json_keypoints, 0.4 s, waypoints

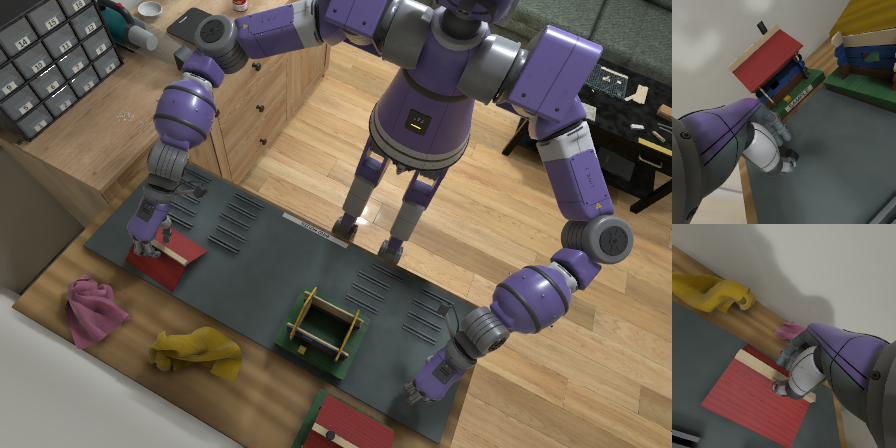R 542 -416 79, 7 0 -100, 100 -7 7, 24, tips 15 27 124, 24 67 126, 7 66 125, -10 40 66. L 528 262 45, 7 -2 -100, -96 25 -8, 27, tips 15 -26 124, 24 -68 125, 7 -68 126, -10 -40 66. Base. Camera 739 54 970, -46 -13 -88, -45 89 11
{"right": {"points": [533.0, -415.3, 199.1, 519.8, -414.1, 77.8, 563.7, -417.1, 81.0], "thumb": [15.1, 27.4, 124.2], "index": [24.2, 66.5, 125.9], "middle": [6.8, 66.3, 125.1], "ring": [-9.8, 40.4, 65.5]}, "left": {"points": [519.4, 264.6, 165.1, 505.3, 267.6, 43.6, 550.8, 255.7, 47.2], "thumb": [15.0, -25.7, 124.4], "index": [24.0, -67.6, 125.2], "middle": [6.7, -68.2, 125.6], "ring": [-9.8, -40.2, 66.0]}, "base": [0.0, 0.0, 0.000]}

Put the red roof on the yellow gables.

{"right": {"points": [534.0, -415.0, 187.3, 526.1, -414.1, 66.4, 559.4, -416.4, 68.9], "thumb": [15.1, 32.4, 124.2], "index": [23.6, 59.5, 125.3], "middle": [6.2, 61.0, 125.1], "ring": [-9.8, 40.4, 65.6]}, "left": {"points": [519.5, 264.6, 165.3, 505.3, 267.6, 43.9, 550.8, 255.7, 47.4], "thumb": [15.0, -25.8, 123.9], "index": [24.0, -67.3, 125.2], "middle": [6.7, -68.3, 125.5], "ring": [-9.8, -40.0, 65.5]}}
